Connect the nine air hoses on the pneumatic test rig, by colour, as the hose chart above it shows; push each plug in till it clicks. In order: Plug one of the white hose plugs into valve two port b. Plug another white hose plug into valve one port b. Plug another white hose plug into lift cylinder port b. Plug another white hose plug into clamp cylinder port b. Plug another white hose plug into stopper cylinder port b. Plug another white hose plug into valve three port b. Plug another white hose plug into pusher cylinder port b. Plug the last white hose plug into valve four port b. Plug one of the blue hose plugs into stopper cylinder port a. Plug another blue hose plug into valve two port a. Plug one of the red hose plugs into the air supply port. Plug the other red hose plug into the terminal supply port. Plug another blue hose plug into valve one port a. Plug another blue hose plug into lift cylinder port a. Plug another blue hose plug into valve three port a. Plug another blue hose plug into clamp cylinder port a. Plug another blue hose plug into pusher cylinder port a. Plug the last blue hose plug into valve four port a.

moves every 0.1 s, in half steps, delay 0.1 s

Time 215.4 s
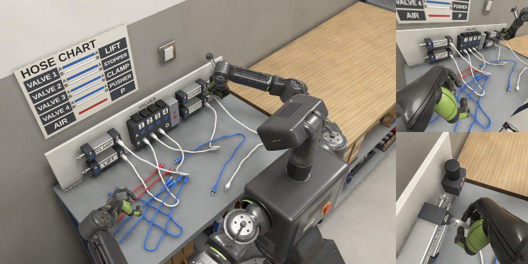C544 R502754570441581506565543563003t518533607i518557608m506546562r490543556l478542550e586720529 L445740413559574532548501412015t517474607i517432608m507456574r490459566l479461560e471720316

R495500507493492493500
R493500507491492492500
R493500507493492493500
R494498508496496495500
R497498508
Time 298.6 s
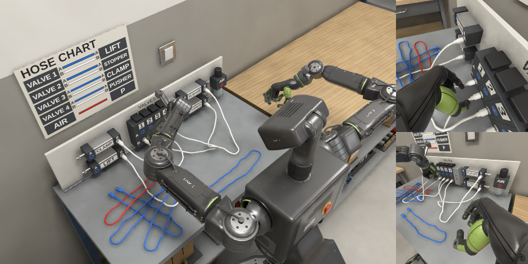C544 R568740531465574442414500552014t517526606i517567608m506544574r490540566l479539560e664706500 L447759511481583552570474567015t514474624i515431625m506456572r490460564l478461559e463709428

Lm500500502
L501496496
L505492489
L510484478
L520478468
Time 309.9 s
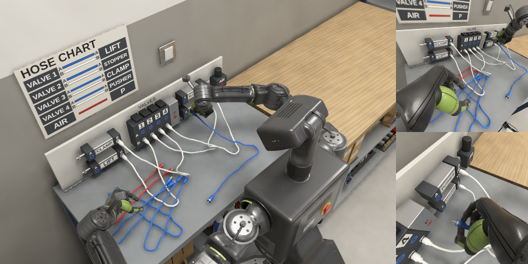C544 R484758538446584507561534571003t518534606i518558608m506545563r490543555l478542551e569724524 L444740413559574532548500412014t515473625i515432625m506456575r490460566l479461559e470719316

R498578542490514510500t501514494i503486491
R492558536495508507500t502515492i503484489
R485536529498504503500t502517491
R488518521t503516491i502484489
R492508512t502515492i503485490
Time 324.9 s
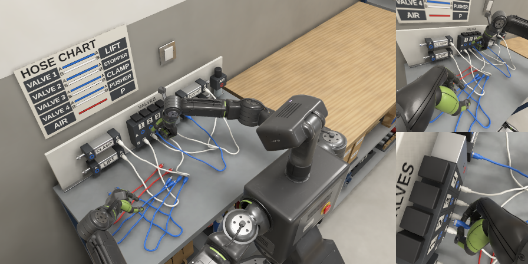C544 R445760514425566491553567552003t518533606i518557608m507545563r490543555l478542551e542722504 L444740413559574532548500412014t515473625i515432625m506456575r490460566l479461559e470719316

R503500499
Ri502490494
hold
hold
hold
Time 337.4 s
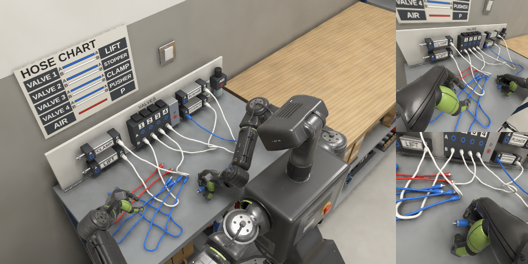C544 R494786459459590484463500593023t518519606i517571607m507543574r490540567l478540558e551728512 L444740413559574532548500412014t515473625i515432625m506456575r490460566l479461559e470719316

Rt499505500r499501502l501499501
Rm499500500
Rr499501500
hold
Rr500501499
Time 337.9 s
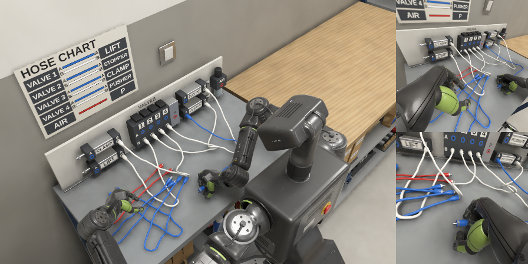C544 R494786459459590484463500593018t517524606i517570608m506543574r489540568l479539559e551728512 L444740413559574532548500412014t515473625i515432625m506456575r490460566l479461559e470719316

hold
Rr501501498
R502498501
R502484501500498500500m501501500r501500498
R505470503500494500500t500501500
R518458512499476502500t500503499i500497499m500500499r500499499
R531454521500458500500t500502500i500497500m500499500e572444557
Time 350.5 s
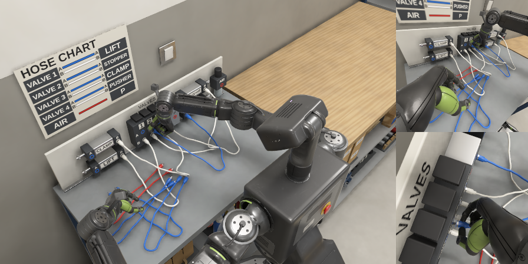C544 R442760517431572487558564550002t514534607i520557608m507545563r490543555l478542550e534715493 L445740413559574532548500412014t515473625i515432625m506456575r490460566l479461559e470719316

R501494506
R503498507
hold
hold
hold
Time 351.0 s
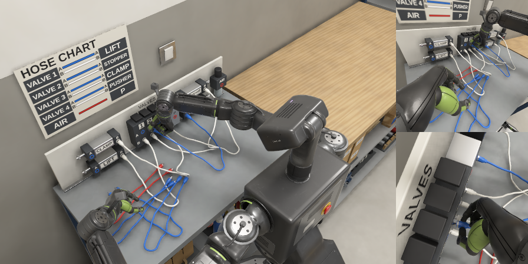C544 R442760517431572487558564550002t514534607i518557608m507545563r490543555l478542550e534715492 L445740413559574532548500412014t515473625i515432625m506456575r490460566l479461559e470719316

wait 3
R505498503
R506498502
R509498501
R512498501
R513498502
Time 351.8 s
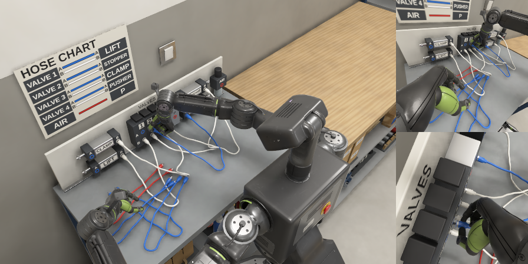C544 R442760518431572487558564550002t515534607i518557608m507545563r490543555l478542550e536716495 L444740413559574532548500412014t515473625i515432625m506456575r490460566l479461559e470719316

R513496502t504515492i503486492
R509496501t503510495i502490495m500501499
R506498502t503509495
R504498501
hold
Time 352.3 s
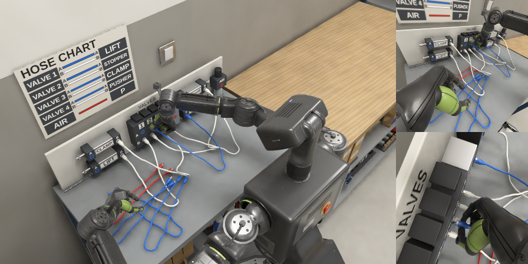C544 R444760518431572487558564550003t516533607i519557609m507546562r490543555l478542550e537716497 L444740413559574532547500412014t515473625i515432625m506456575r490460566l479461559e470719316

hold
hold
hold
hold
hold
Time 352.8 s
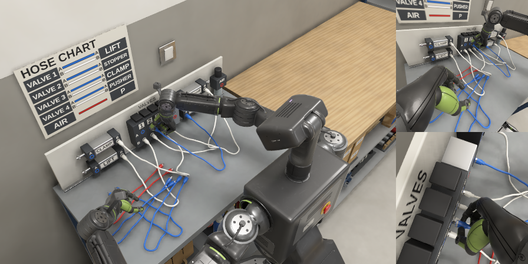C544 R444760518431572487558564550003t517533607i519557609m507546562r490543555l478542550e537716497 L444740413559574532548500412014t515473625i515432625m506456575r490460566l479461559e471719316

hold
hold
hold
hold
hold
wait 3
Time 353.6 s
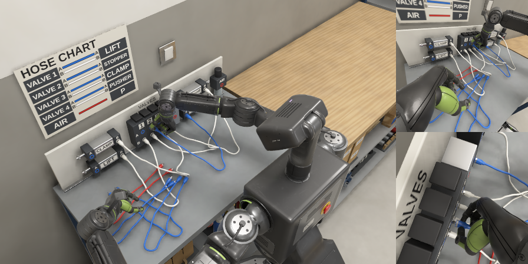C544 R444760518431572487558564550003t517533607i519557609m507546562r490543555l478542550e537716497 L444740413559574532548500412014t515473625i515432625m506456575r490460566l479461559e471719316

Rt501509496m500499501
hold
hold
hold
hold
hold
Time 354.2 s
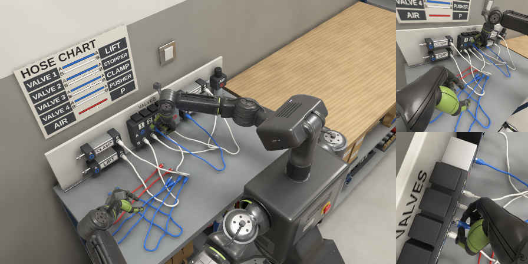C544 R444760518431572487558564550003t516533607i519557609m507545563r490543555l478542550e537716497 L444740413559574532548500412014t515473625i515432625m506456575r490460566l479461559e470719316

hold
hold
hold
hold
hold
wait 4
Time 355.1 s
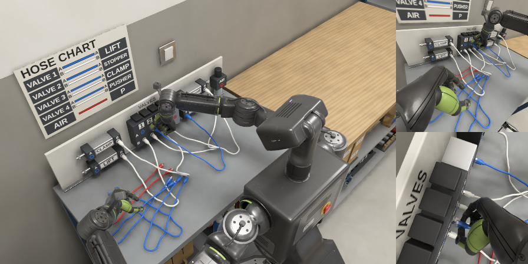C544 R444760518431572487558564550003t516533607i519557609m507545563r490543555l478542550e537716497 L444740413559574532548500412014t515473625i515432625m506456575r490460566l479461559e470719316

R502496497
R501496496
R501496496
R499498497
R500498500
R502496501
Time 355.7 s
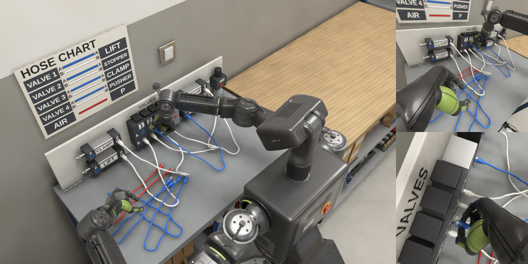C544 R443760518431572487558564550003t516533607i519557609m507545563r490543555l478542550e536716496 L444740413559574532548500412014t515473625i515432625m506456575r490460566l479461559e470719316

R502496501t500509496i502489493
R501498503
R501498503
R501496503
Rt503510495i503488493
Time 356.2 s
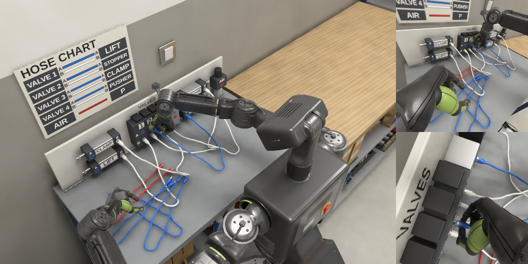C544 R443760518431572487558564550002t514533607i518557608m507545563r490543555l478542550e535715494 L445740413559574532548500412014t515473625i515432625m506456575r490460566l479461559e470719316

Rt504512494i503486491
Rt504514493i503485490
Rt504516492i504483489
Rt505517490i504482488
Rt505518490
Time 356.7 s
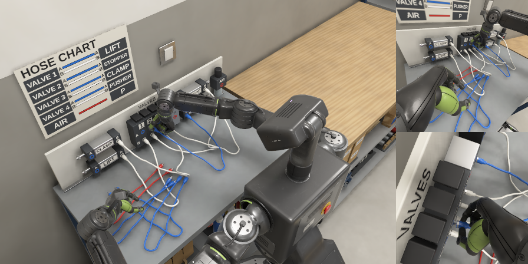C544 R443760518431572487558564550002t514534607i519556608m507545563r490543555l478542550e535715494 L444740413559574532548500412014t515473625i515432625m506456575r490460566l479461559e470719316

hold
R503498502
hold
R504498501
R506500502
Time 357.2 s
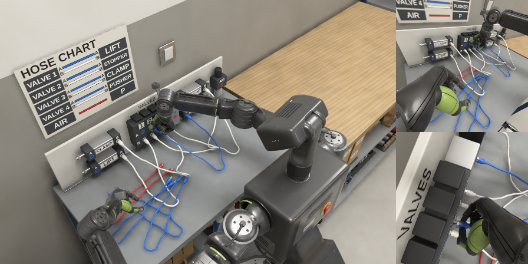C544 R443760518431571487558565550002t514534607i519556608m507545563r490543555l478542550e535715494 L444740413559574532548500412014t515473625i515432625m506456575r490460566l479461559e470719316

hold
R505500503
R505500503
hold
R503498502t505516491i503483489
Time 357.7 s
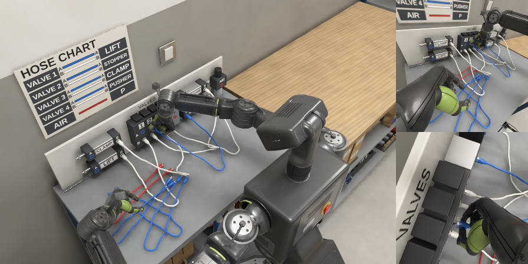C544 R443760519431571487558564550002t514534607i519556608m507545563r490543555l478542550e535716495 L444740413559574532548500412014t515473625i515432625m506456575r490460566l479461559e470719316

R502498501t505512495i503487493m500501499
Rt505512494
Rt505514493i503485491
Rt505516491i504484489m500500501
Rt505518490i504482488
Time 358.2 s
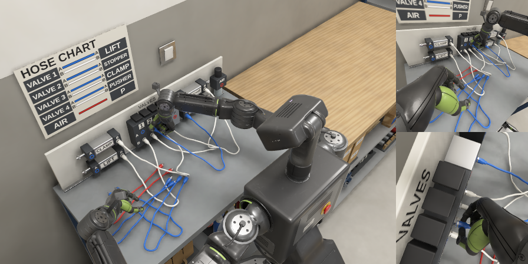C544 R443761519431572487558564550002t514533607i518556608m507546562r490543555l478542550e535716494 L444740413559574532548500412014t515473625i515432625m506456575r490460566l479461559e470719316

hold
R500496500
R498494499
hold
R497494498
R497494498
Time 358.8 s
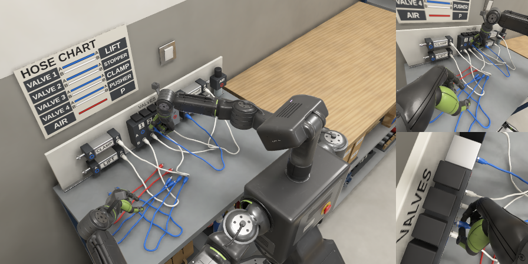C544 R442761519431572487558564550002t515534607i519557608m507546563r490543555l478542550e534715492 L445740413559574532548500412014t515473625i515432625m506456575r490460566l479461559e470719316

R497492498
R497494498
R497494498
hold
hold
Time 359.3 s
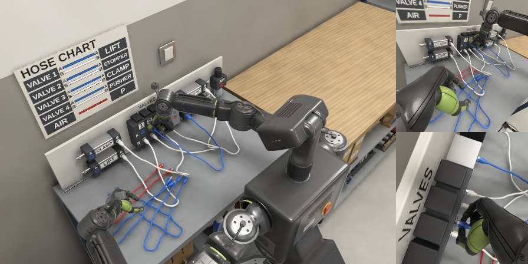C544 R442760519432572487558564550002t515534607i518557608m507546563r490543555l478542550e533715490 L445740413559574532548500412014t515473625i515432625m506456575r490460566l479461559e470719316

R497494501
R496494499
R492490502
R493490503e470482438
Re482488456
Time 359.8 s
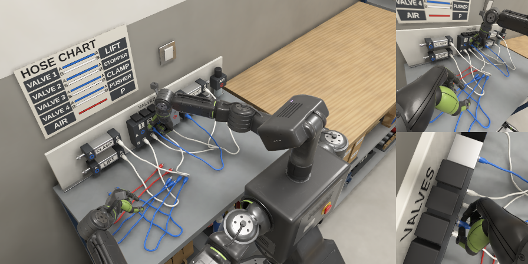C544 R441760519432572487558564549002t516534606i518557608m507546563r490543555l478542550e529713482 L445740413559574532548500412014t515473625i515432625m506456575r490460566l479461559e470719316

hold
hold
hold
hold
hold
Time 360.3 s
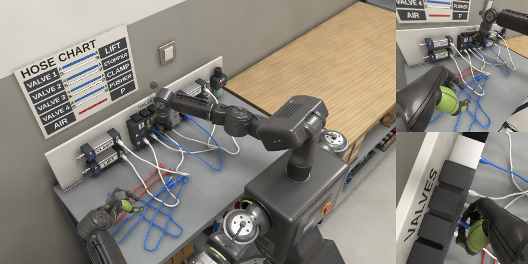C544 R441760519432572487558564549002t516534606i518557608m507546563r490543555l478542550e528713480 L445740413559574532548500412014t515473625i515432625m506456575r490460566l479461559e470720316

R496490499505502503500e519508540
R499490497510506507500e538516579 Le498502499
R504490498510508510500e537510569
R506494495507506507500e523502537
R503492495504504505500t503517489
